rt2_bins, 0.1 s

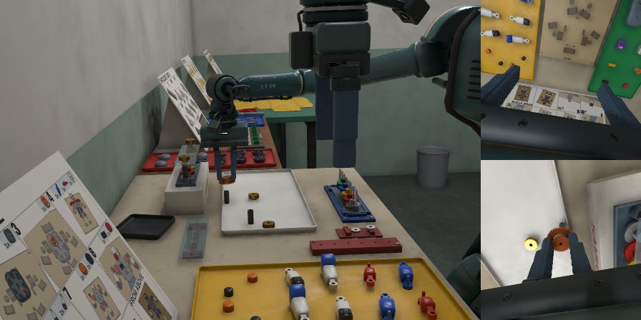R 573 -276 78, -1 1 -100, 100 3 -1, 23. L 426 376 305, 0 0 -100, 0 100 0, 110. Base. Camera 514 903 429, 2 -97 -26, -100 -1 -4

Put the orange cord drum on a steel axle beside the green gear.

0 128 128 120 127 128 128 204 128 128 128 128 128 128 0 128 128 128
